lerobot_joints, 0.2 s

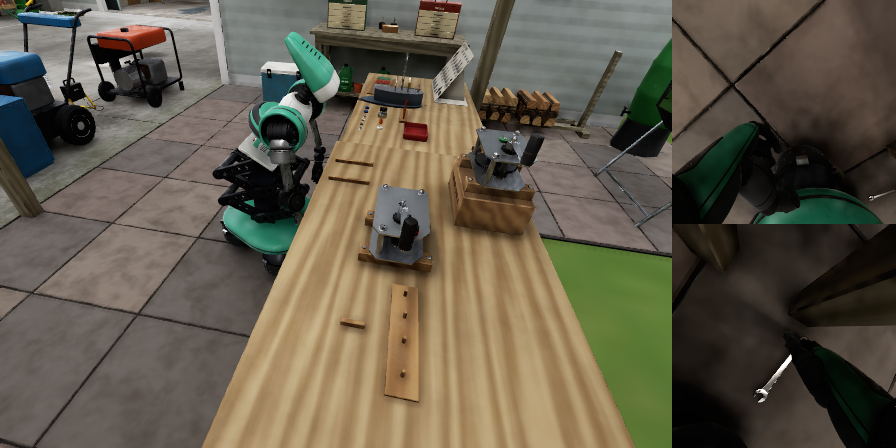R joints 38 17 -53 36 31 -37 35, 292 -238 77, -67 4 -74, 73 -17 -67, 28, tips 55 104 74, 26 141 101, 4 153 102, -17 145 97, -40 123 85. L joints -20 68 -21 85 124 -27 40, 179 375 271, 0 -88 -47, 0 -47 88, 21, tips 17 -22 107, 17 -72 108, 6 -44 74, -10 -40 66, -22 -39 59. Torso joints 5. Base. Camera 582 -1475 1447, -11 78 -62, 98 18 5
{"right_j1.pos": 38.0, "right_j2.pos": 17.3, "right_j3.pos": -53.3, "right_j4.pos": 35.6, "right_j5.pos": 30.9, "right_j6.pos": -36.9, "right_j7.pos": 34.7, "right_grip.pos": 29, "right_thumb_x.pos": 55.4, "right_thumb_y.pos": 103.9, "right_thumb_z.pos": 74.1, "right_index_x.pos": 26.2, "right_index_y.pos": 140.5, "right_index_z.pos": 100.7, "right_middle_x.pos": 4.4, "right_middle_y.pos": 153.1, "right_middle_z.pos": 101.8, "right_ring_x.pos": -17.3, "right_ring_y.pos": 145.1, "right_ring_z.pos": 97.2, "right_little_x.pos": -40.0, "right_little_y.pos": 122.8, "right_little_z.pos": 84.8, "left_j1.pos": -20.5, "left_j2.pos": 67.8, "left_j3.pos": -21.2, "left_j4.pos": 84.8, "left_j5.pos": 124.0, "left_j6.pos": -27.3, "left_j7.pos": 39.6, "left_grip.pos": 22, "left_thumb_x.pos": 17.2, "left_thumb_y.pos": -21.9, "left_thumb_z.pos": 106.9, "left_index_x.pos": 16.7, "left_index_y.pos": -72.2, "left_index_z.pos": 107.7, "left_middle_x.pos": 6.5, "left_middle_y.pos": -43.7, "left_middle_z.pos": 73.8, "left_ring_x.pos": -10.1, "left_ring_y.pos": -39.8, "left_ring_z.pos": 65.8, "left_little_x.pos": -21.6, "left_little_y.pos": -39.4, "left_little_z.pos": 59.4, "t1.pos": 5.2, "forward.pos": 0.0, "left.pos": 0.0, "turn_left.pos": 0.0}

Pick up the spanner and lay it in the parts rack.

{"right_j1.pos": 38.5, "right_j2.pos": 16.4, "right_j3.pos": -53.2, "right_j4.pos": 33.6, "right_j5.pos": 31.3, "right_j6.pos": -36.1, "right_j7.pos": 33.9, "right_grip.pos": 29, "right_thumb_x.pos": 55.4, "right_thumb_y.pos": 103.8, "right_thumb_z.pos": 74.2, "right_index_x.pos": 26.4, "right_index_y.pos": 143.1, "right_index_z.pos": 97.3, "right_middle_x.pos": 4.7, "right_middle_y.pos": 153.8, "right_middle_z.pos": 102.2, "right_ring_x.pos": -17.2, "right_ring_y.pos": 145.2, "right_ring_z.pos": 97.1, "right_little_x.pos": -40.0, "right_little_y.pos": 122.8, "right_little_z.pos": 84.8, "left_j1.pos": -20.5, "left_j2.pos": 67.8, "left_j3.pos": -21.2, "left_j4.pos": 84.8, "left_j5.pos": 124.0, "left_j6.pos": -27.3, "left_j7.pos": 39.6, "left_grip.pos": 22, "left_thumb_x.pos": 17.1, "left_thumb_y.pos": -21.8, "left_thumb_z.pos": 106.8, "left_index_x.pos": 16.3, "left_index_y.pos": -71.5, "left_index_z.pos": 107.7, "left_middle_x.pos": 6.5, "left_middle_y.pos": -43.6, "left_middle_z.pos": 73.7, "left_ring_x.pos": -10.1, "left_ring_y.pos": -39.6, "left_ring_z.pos": 66.2, "left_little_x.pos": -21.4, "left_little_y.pos": -39.4, "left_little_z.pos": 58.6, "t1.pos": 5.2, "forward.pos": 0.1, "left.pos": 0.1, "turn_left.pos": 0.0}
